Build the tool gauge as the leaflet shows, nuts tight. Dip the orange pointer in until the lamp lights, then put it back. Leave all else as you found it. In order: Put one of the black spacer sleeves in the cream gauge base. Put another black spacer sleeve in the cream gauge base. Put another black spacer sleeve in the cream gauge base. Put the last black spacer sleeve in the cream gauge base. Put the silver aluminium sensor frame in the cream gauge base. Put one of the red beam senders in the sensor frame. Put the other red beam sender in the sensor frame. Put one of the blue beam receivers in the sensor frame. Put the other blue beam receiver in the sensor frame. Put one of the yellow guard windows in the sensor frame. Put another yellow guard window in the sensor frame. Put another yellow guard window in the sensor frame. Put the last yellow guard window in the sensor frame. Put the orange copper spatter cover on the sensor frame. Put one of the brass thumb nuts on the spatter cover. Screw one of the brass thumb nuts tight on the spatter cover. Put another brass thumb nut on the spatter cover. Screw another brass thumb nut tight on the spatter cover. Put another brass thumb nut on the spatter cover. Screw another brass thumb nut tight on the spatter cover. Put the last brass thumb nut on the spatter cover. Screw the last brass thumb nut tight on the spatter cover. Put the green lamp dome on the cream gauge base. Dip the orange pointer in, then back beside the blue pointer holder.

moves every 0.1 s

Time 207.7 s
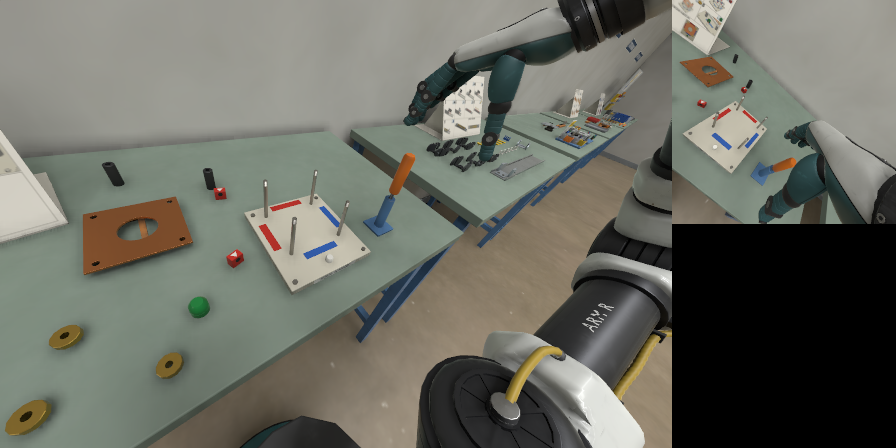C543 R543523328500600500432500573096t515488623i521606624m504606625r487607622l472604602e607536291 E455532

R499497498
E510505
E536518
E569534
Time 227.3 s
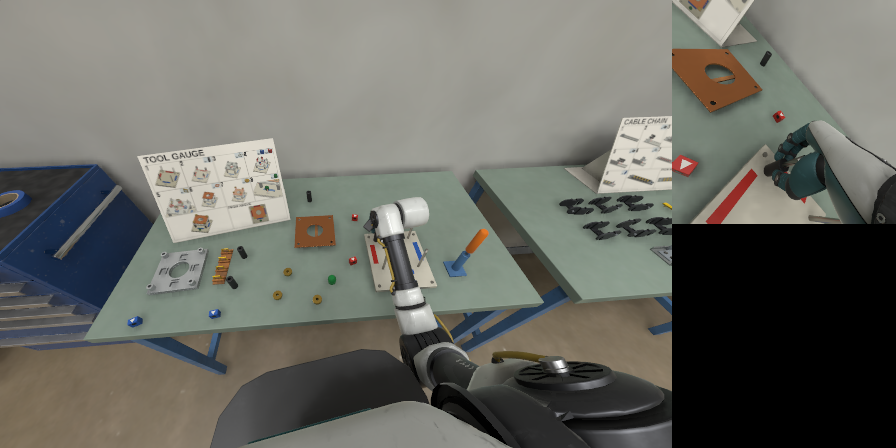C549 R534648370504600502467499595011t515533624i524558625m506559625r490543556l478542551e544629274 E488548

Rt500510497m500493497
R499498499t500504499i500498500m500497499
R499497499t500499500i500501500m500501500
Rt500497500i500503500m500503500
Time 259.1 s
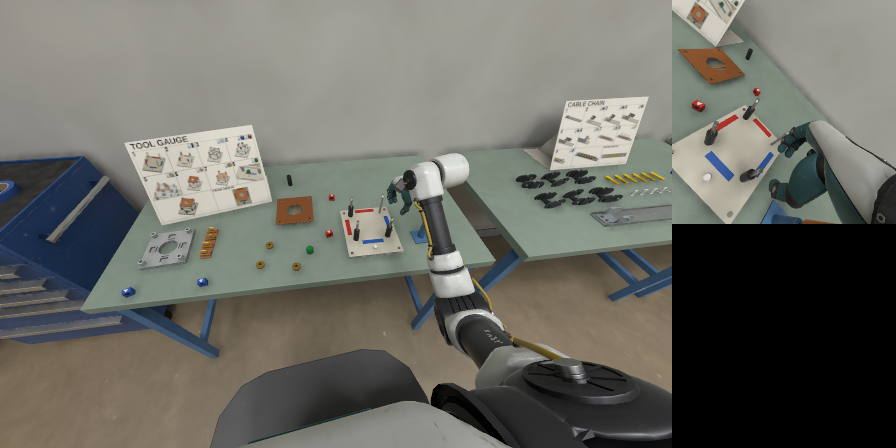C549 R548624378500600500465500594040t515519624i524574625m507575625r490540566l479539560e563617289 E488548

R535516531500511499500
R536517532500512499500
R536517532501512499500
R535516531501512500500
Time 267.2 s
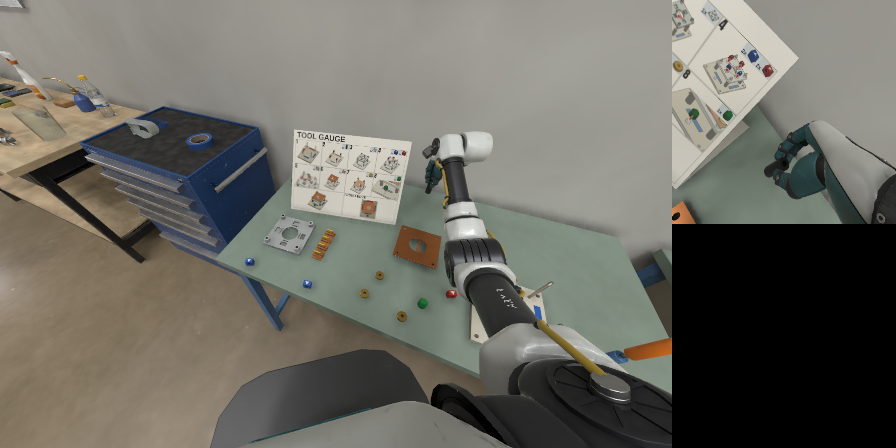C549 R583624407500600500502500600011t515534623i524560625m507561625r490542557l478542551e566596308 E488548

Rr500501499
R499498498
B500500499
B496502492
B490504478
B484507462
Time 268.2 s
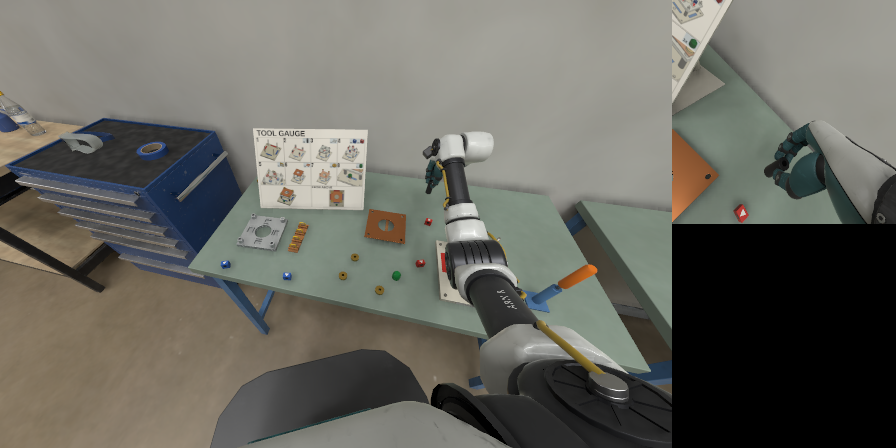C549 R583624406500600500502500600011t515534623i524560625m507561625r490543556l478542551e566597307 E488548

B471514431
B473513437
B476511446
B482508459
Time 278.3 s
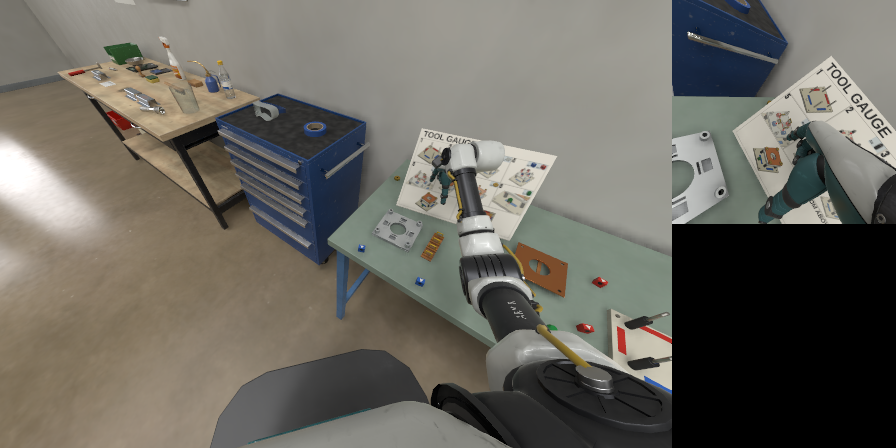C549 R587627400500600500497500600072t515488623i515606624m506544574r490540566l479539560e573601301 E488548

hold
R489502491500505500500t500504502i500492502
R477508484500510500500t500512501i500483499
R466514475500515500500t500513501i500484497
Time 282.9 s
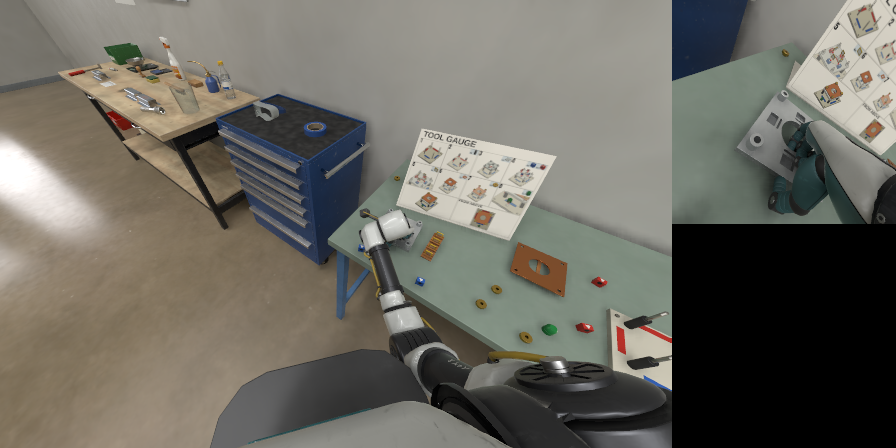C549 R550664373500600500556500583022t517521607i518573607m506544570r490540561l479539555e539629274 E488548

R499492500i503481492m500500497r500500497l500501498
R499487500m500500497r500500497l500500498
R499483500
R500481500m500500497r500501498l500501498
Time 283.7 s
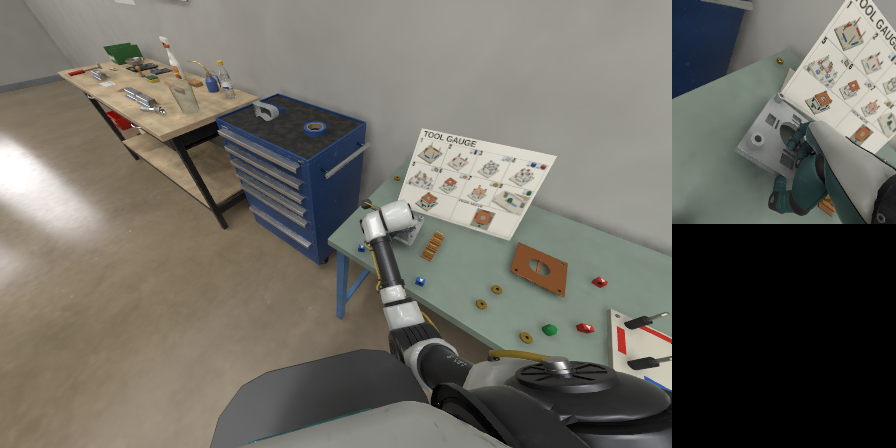C549 R550654373499600499556501583023t516521606i517573609m506544563r490541557l479541551e539628275 E488548

R499482499
R499482499t502519493m500501500r500502499l500501500
R499482499502500499500
R499483499
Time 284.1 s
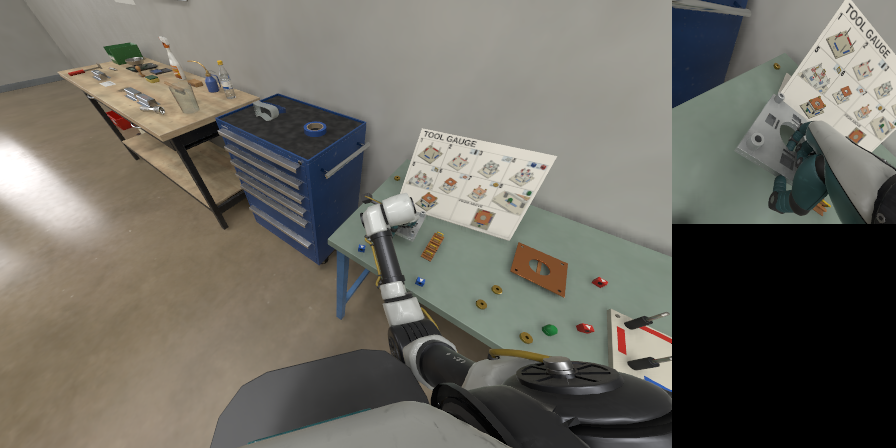C549 R550648373500600500556500583023t516521606i517573609m506545563r490543556l478542551e539627277 E488548

R499483499
R499482499
R500482499
R500482499
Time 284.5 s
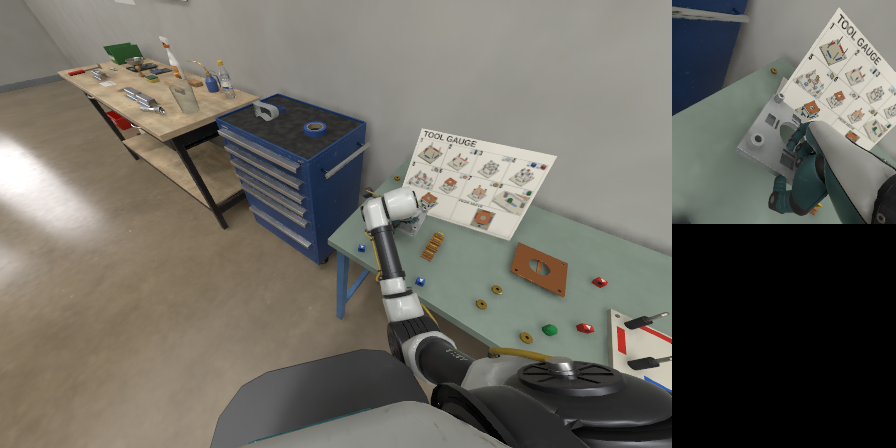C549 R550643373500600500556500583023t516521606i517573609m506545563r490543556l478542551e538626279 E488548

R499482499
R499483499
R499483498
R499484499
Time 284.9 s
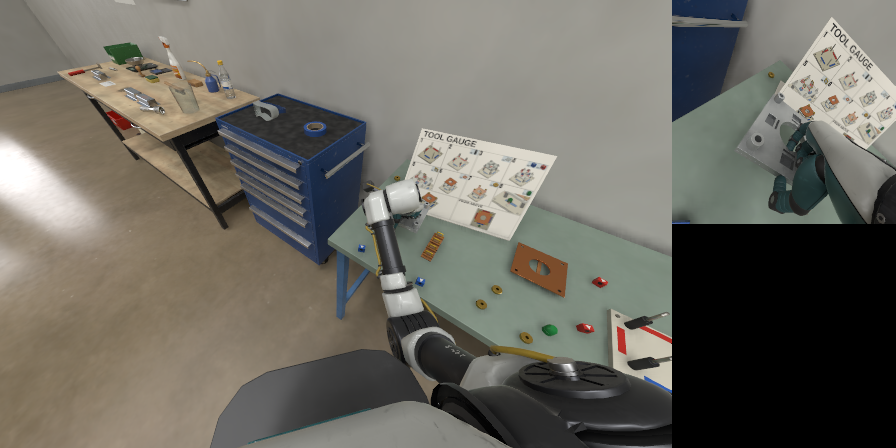C549 R550637373500600500556500583023t516521606i517573609m506545563r490543556l478542551e538625281 E488548

R499485499
R499489499
hold
hold
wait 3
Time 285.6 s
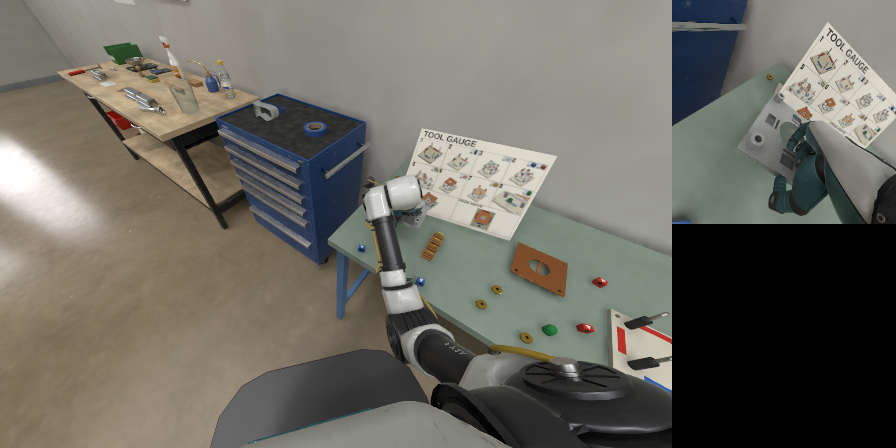C549 R550635373500600500556500583023t516521606i517573609m506545563r490543556l478542551e538624282 E488548

B499498494
B497496483
B495493470
B494489458
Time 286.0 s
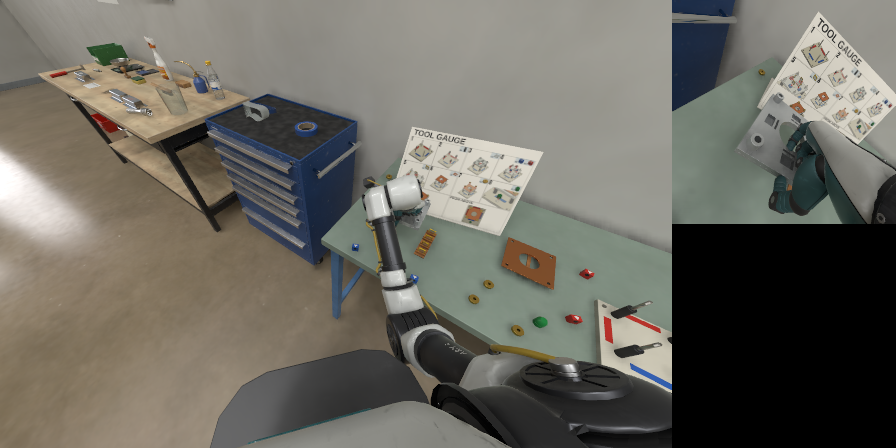C549 R551635373500600500556500583023t516521606i517573609m506545563r490543556l478542551e539624282 E488548

B492486448
B490484439
B489483433
B488482427
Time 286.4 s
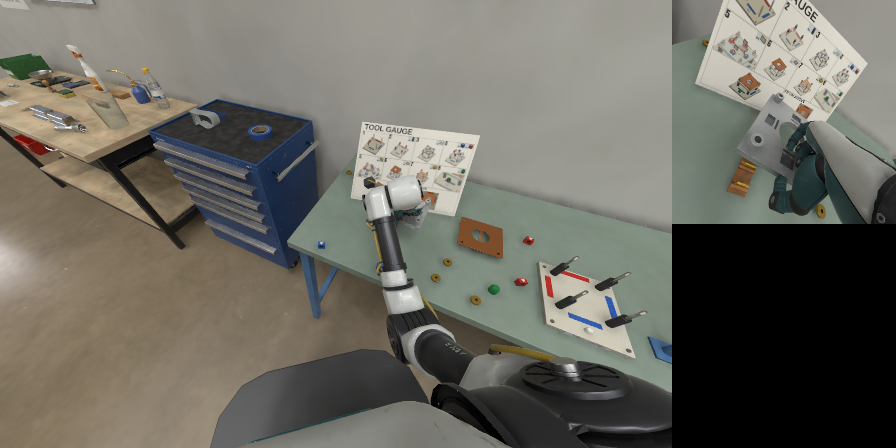C549 R551635373500600500556500583023t516521606i517573609m506545563r490543556l478542551e538624282 E488548

B487481424
B487481424
Rt503519494i503479488 B487481424
B489483430
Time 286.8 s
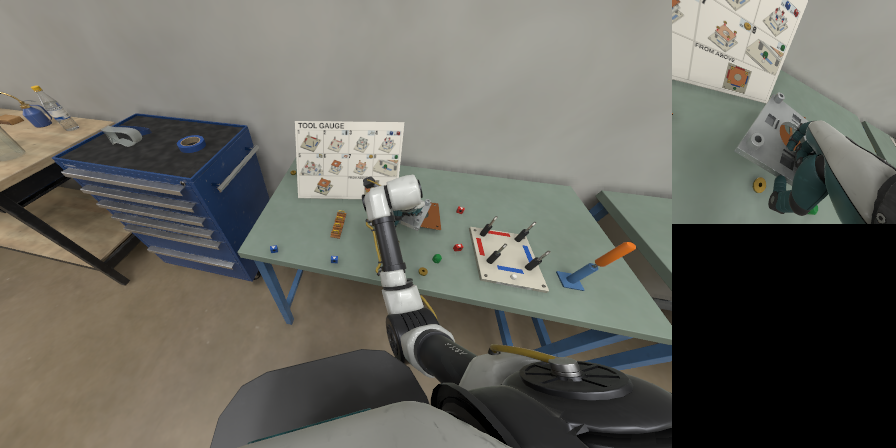C549 R550635373500600500556500583023t516521607i517573608m506545563r490543556l478542551e537624282 E488548

B490484434
B490485440
B492487450
B494490461
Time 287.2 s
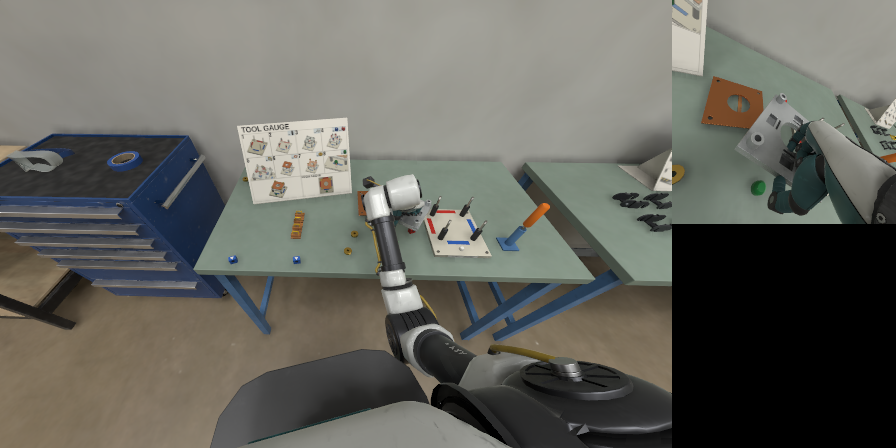C549 R550635373500600500556500583023t517520607i516572608m506545563r490543556l478542551e537624282 E488548

B496493473
B498496485
hold
hold
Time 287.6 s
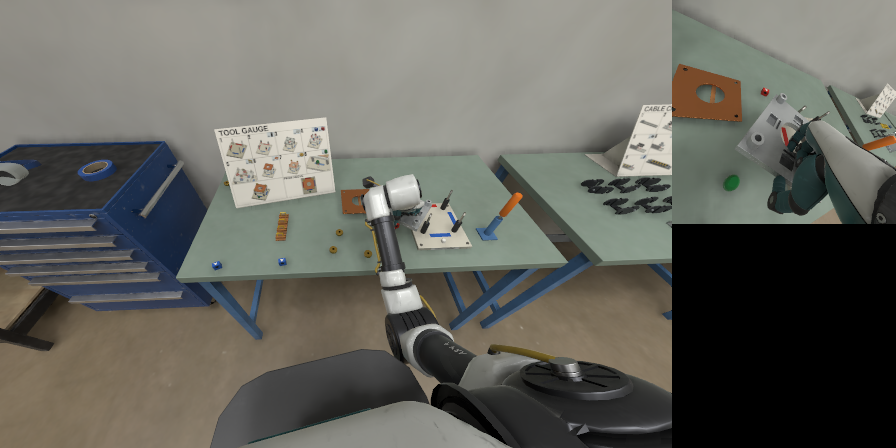C549 R550635373500600500556500583023t517520607i516572608m506545563r490543556l478542551e537624282 E488548

hold
hold
hold
hold
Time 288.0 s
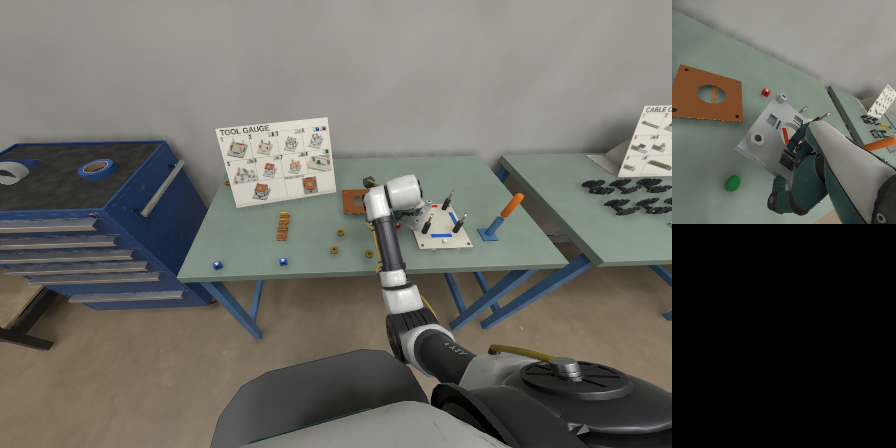C549 R550635373500600500556500583023t517520607i516572608m506545563r490543556l478542551e538624282 E488548

hold
hold
R503496499501498499500
R508495500502496499500
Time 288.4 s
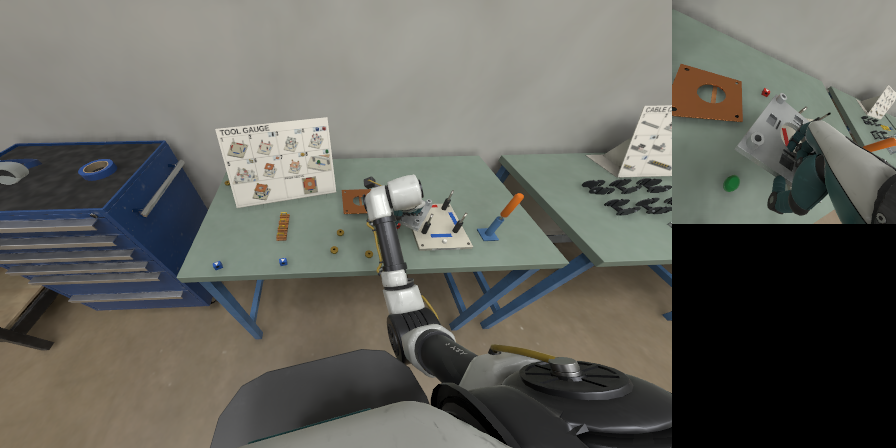C549 R551635373500600500554500584023t517520607i516572608m506545563r490543556l478542551e539624282 E488548

R516494502502494499500
R522493503502492500500
R526492504503489500500
R528492504503488499500
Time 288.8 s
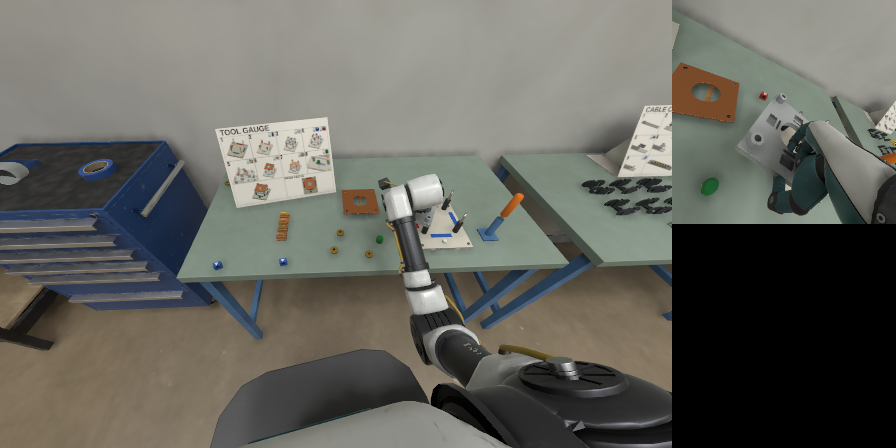C549 R560634375500600502543498590023t517520607i516572608m506545563r490543556l478542551e550624282 E488548

R529492504503488499500
R529492504503488499500
R529492504503488499500
R529492504503487499500
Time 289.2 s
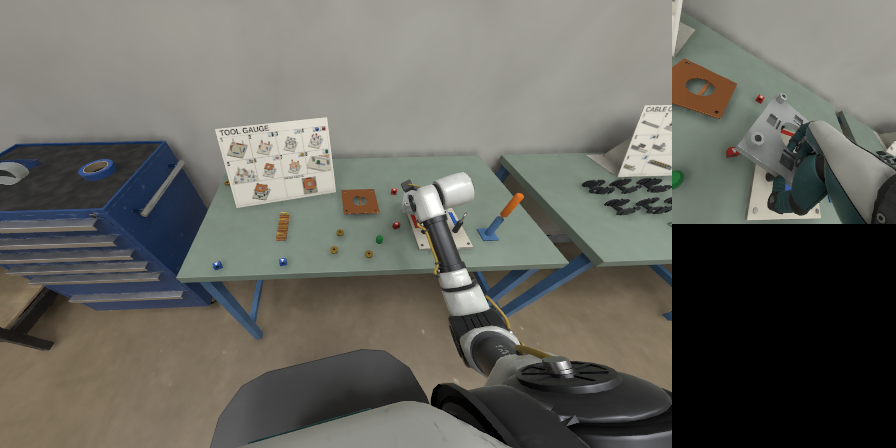C549 R571632377500600504529496596023t517520607i516572608m506545563r490543556l478542551e569620280 E488548

R529491504504488499500
R529492504504488499500t500520494
R529492504503488499500
R528492504503488499500
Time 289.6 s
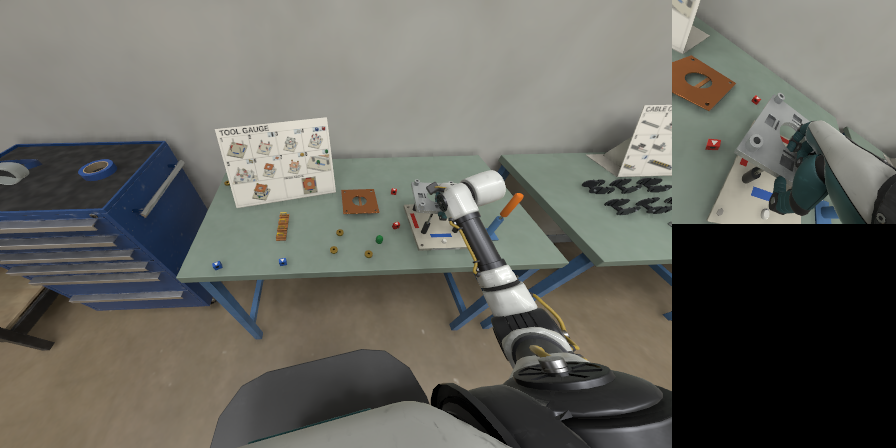C549 R584631379500600507510493599024t515520607i516572608m506545563r490543556l478542551e586612276 E488548

R526492503503490499500
R522493502503491499500
R516497502503493499500
R510501501502495500500
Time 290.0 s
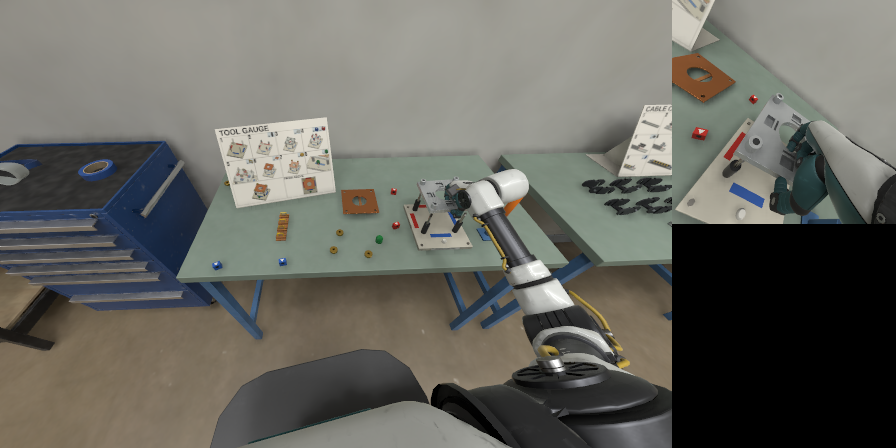C549 R592630381500600509499491600024t515520607i516572608m506545563r490543556l478542551e596604274 E488548

R505504500
R501504499
hold
R499498499
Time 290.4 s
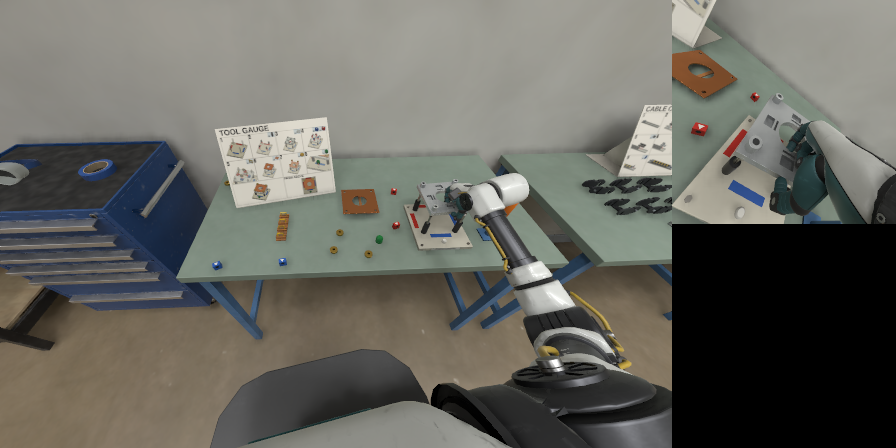C549 R594633381500600509497491600024t515520607i516572608m506545563r490543556l478542551e596604274 E488548

Rt504520494
hold
hold
Rl501498502
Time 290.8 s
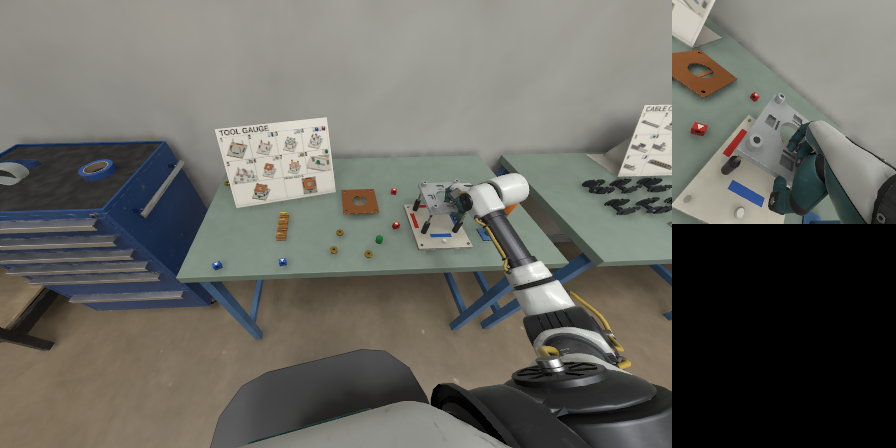C549 R594633381500600509497491600024t516520607i516572608m506545563r490543556l478542551e596604274 E488548

hold
Rl502498502
Rl502498502
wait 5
R499498499500500501500
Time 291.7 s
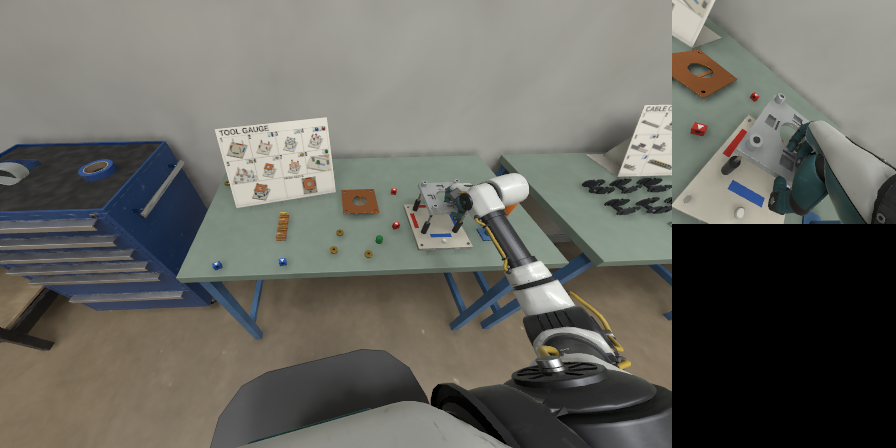C549 R594633381500600509497491600024t516520607i516572608m506545563r490543556l480538554e596604274 E488548

R499501500499500501500
R499503500498500501500
R499502500
R500502499
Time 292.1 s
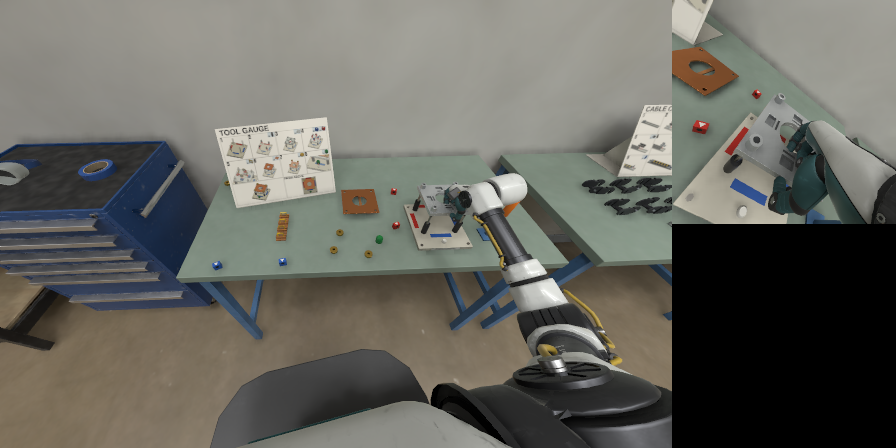C549 R594635381498600505497495600024t516520607i516572608m506545563r490543556l480538554e594605276 E488548

R499501499501501500500
R499501498
R499500499501500500500
hold
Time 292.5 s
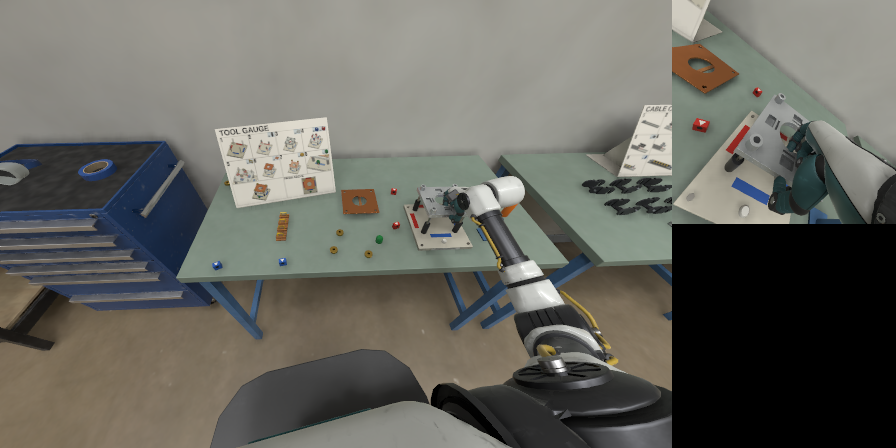C549 R594637381498600505498495600024t516520607i516572608m506545563r490543556l480538554e593606276 E488548

R499497499
hold
hold
hold
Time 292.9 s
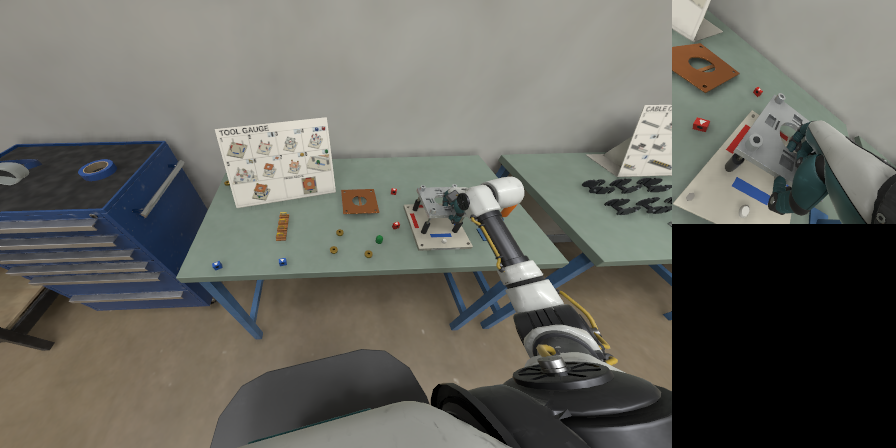C549 R594637381498600505497495600024t516520607i516572608m506545563r490543556l480538554e593606275 E488548

R499499499
R499503499
R499507499
R499508499502500500500
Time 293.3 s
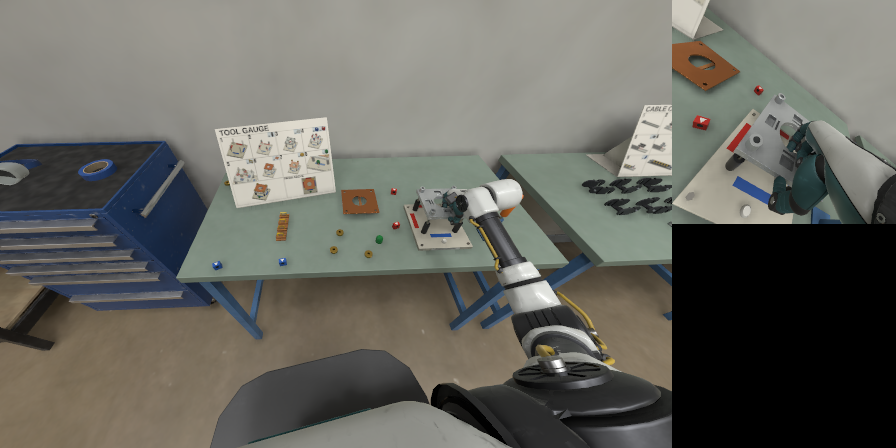C549 R594639381498600505497495600024t516520607i516572608m506545563r490543556l480538554e592607275 E488548

R499508498
R499508498502500500500
R499507499
R498507499502500500500
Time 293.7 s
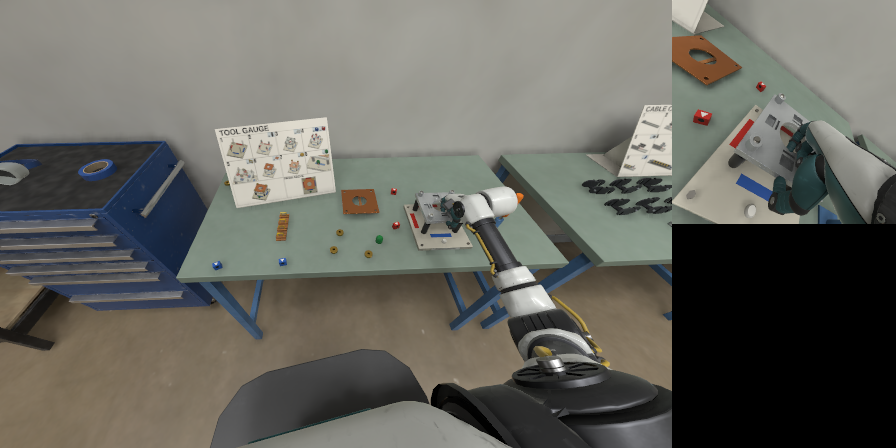C549 R594645381498600506497494600024t516520607i517572608m506545563r490543556l480538554e591608274 E488548

R498505499
R499503499
R499500499
hold
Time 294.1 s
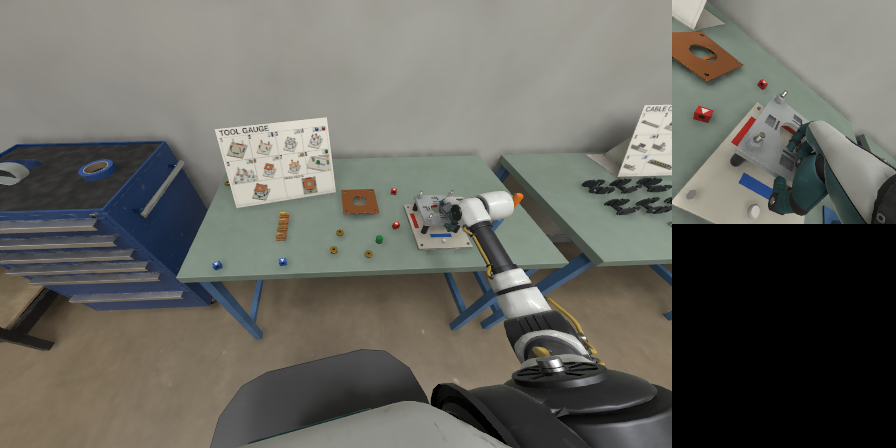C549 R594647382498600507497493600024t516520607i517572608m506545563r490543556l480538554e590610274 E488548

hold
R499499499500500500500t501510498i502489495l500499500
R499498499t500500501i500499500l500500501
R499497499t500498500i500502500l500501500
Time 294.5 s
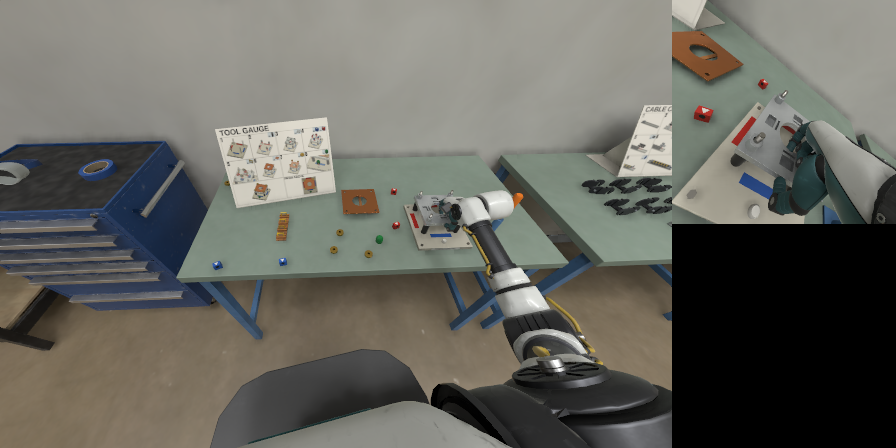C549 R594647382498600506497494600025t516519607i516573609m506545563r490543556l479538554e590610275 E488548

R499496499t498496500i499504500l500501500
R499493499t499493503i499508501m500499503r500499502l500500501
R499489499t499494503i499506501m500499506r500497503
R499486499t501499500i500503500m500500506r500498506l500500502
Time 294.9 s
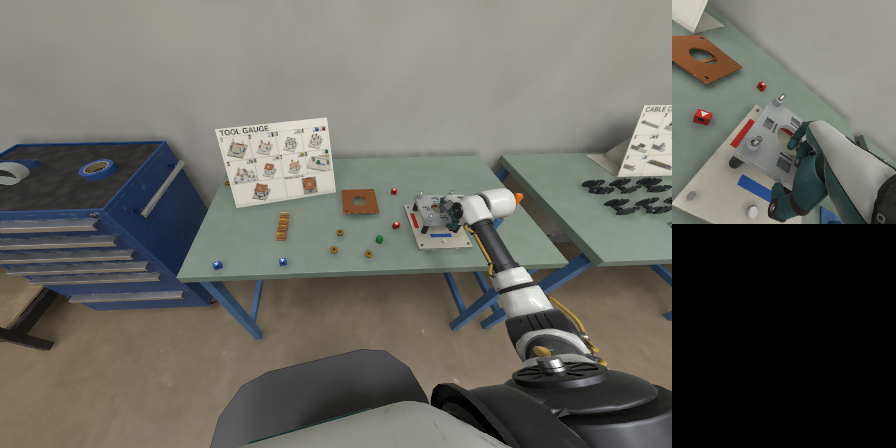C549 R594645382498600507497493600035t515512610i515580609m506544567r490541558l479538555e591609275 E488548

R500486499m500500506r500499504
R499486499499500500500m500499505l501500502
R499485499m500499504r500500502
R499485499499500499500l500500502
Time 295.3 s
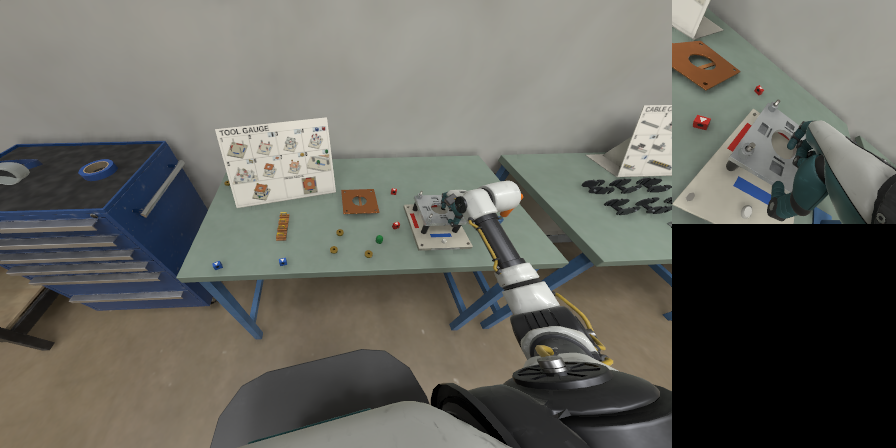C549 R594639382499600506497494600032t516514608i516580609m506543573r490540563l479538557e592607275 E488548

R499486499498500499500r500500502
R499486499m500500501r500500502
R499485499498500500500r500500502l500500501
R499485499r500500502
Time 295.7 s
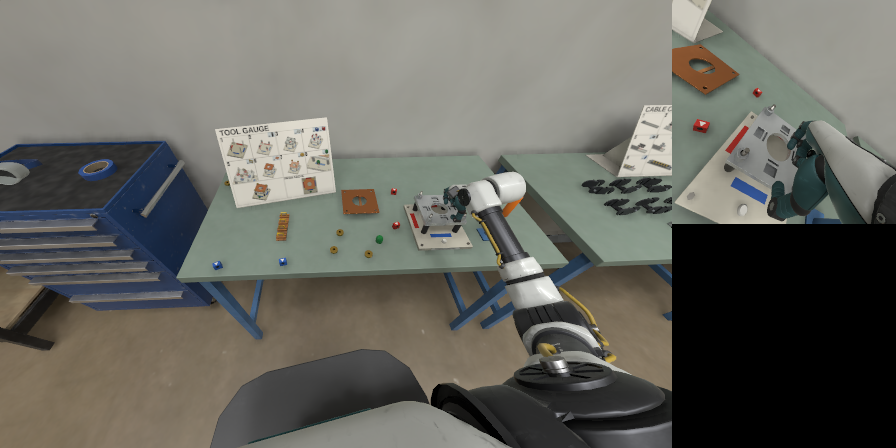C549 R594634382499600503497497600032t516514608i516580609m506543574r490540565l478538559e593605277 E488548

R499485499498500499500
R499485500l501501501
R499486500
R499488499499500500500
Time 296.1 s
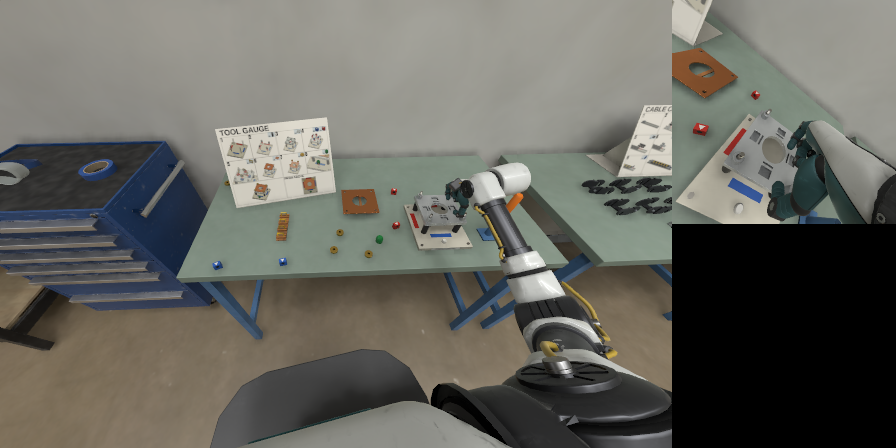C549 R594629382500600502497498600032t516514608i516580609m506543574r490540566l479539560e594603279 E488548

R499490499499500500500
hold
hold
R499498499
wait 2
Rt500500501i500501502
Rt501496507i499506509
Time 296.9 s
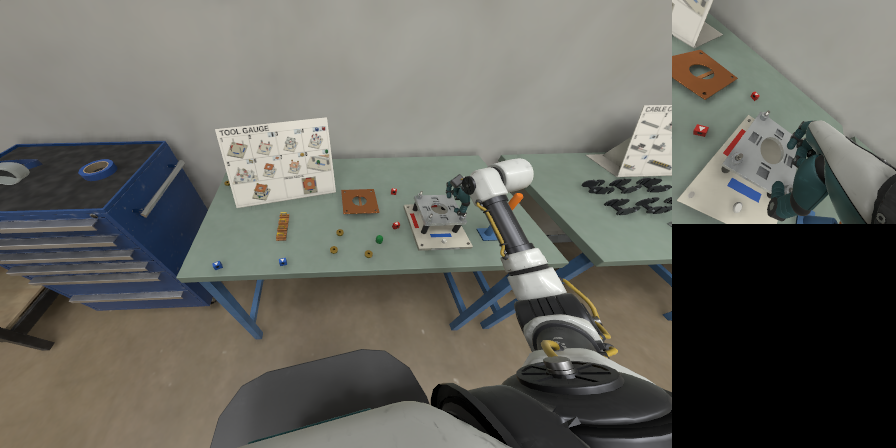C549 R594628382500600501497499600033t516514609i516581611m506543574r490540566l479539560e594603280 E488548

Rt503487514i499516515
Rt499479514i500520512
Rt497479507i501514505
Rt499487500i501508499
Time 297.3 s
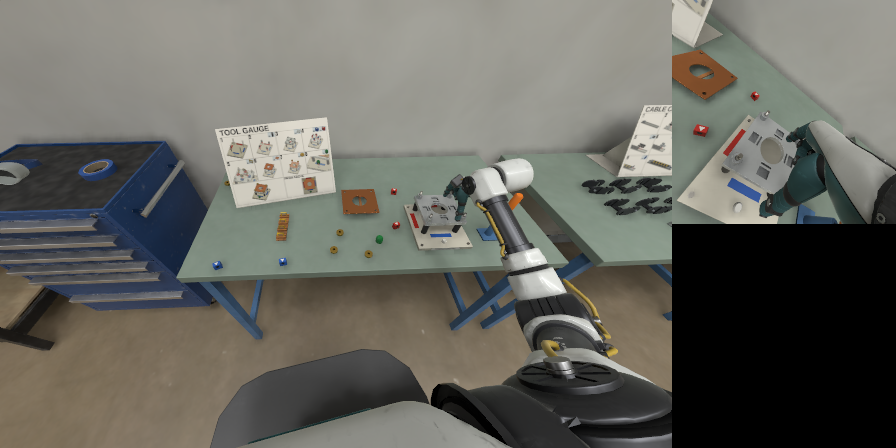C549 R594628382500600501497499600068t515491624i515603625m506543574r490540566l479539560e594603280 E488548

Rt499495499i500503499
hold
hold
R492491500500498500500t500511501i500488501
R483485502500495500500t500513501i500488501
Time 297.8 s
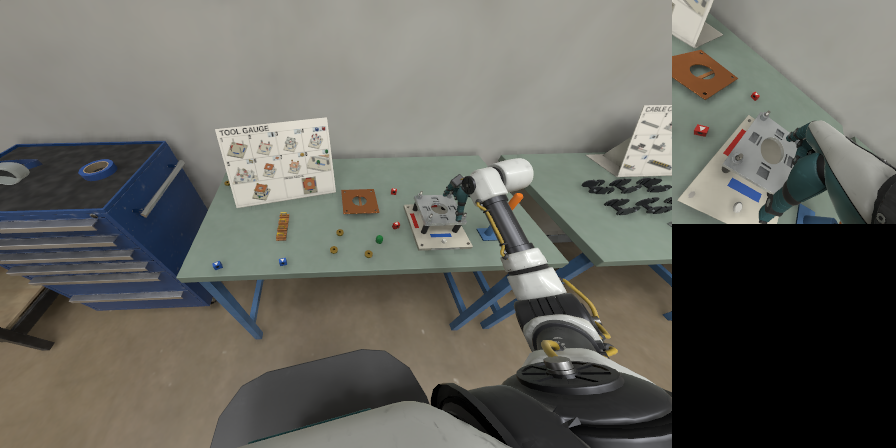C549 R593627382500600501497499600067t515490623i515601625m506543574r490540566l479539560e593603280 E488548

R466493504500491499500t500513501i500487500
R452506506499488499500i500489500
R443515507499486500500i500488500
R443516508499485500500t500503498i500488500
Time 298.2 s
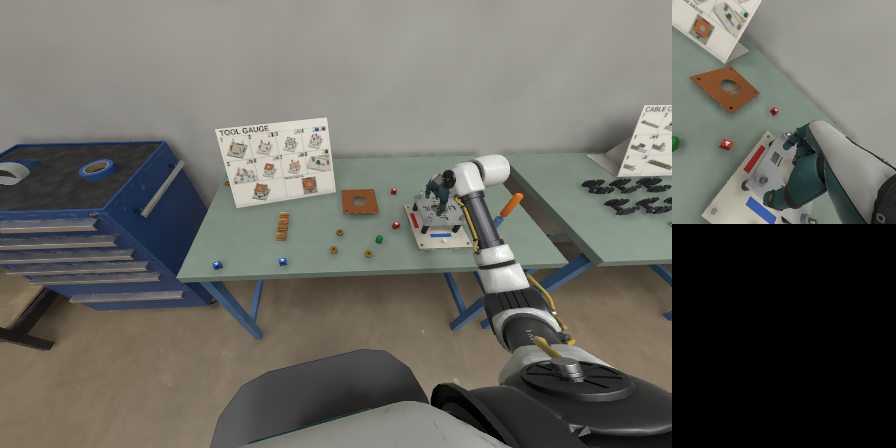C549 R576628384500600500481500598045t515504625i515583626m506543574r490540566l479539560e581609287 E488548

R446518507500485500500t500509500i500495500
R449520507500486500500t500511500i500496500
R464527504500490500500t500511500
R482531501t500502499i500494499
